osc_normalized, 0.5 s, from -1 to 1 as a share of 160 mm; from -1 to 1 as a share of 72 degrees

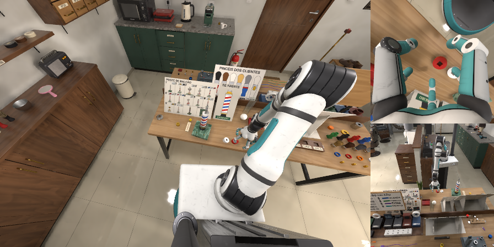R 417 -221 63, -1 -1 -100, 38 92 -1, 100, tips 0 -59 147, 55 -18 146, 34 47 146, -34 47 147, -55 -18 146. Base. Camera 12 188 888, 54 2 -84, 3 -100 0

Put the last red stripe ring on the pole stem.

[-0.004, -0.005, -0.037, -0.002, -0.004, 0.004, -0.32, 0.000, 0.000, 0.000, 0.000, 0.000, 0.000, -0.006, 0.001, -0.001, 0.000, 0.000, 0.000, 0.000, 0.000, 0.000, 0.000, 0.000, 0.000]
